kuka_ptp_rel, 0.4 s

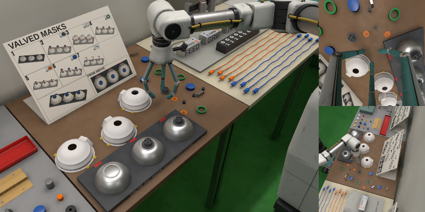R joints 70 42 -79 106 74 -91 -66, 569 -172 68, 0 0 -100, -62 79 1, 47, tips 0 -30 200, 26 15 199, -26 15 200. Torso joints 382. Base. Camera 11 396 719, 53 -53 -67, -71 -71 0

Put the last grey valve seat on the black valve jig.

PTP_REL {A1 0.72, A2 0.62, A3 -1.11, A4 -10.12, A5 0.82, A6 3.56, A7 -10.05}
GRIP(47.2)
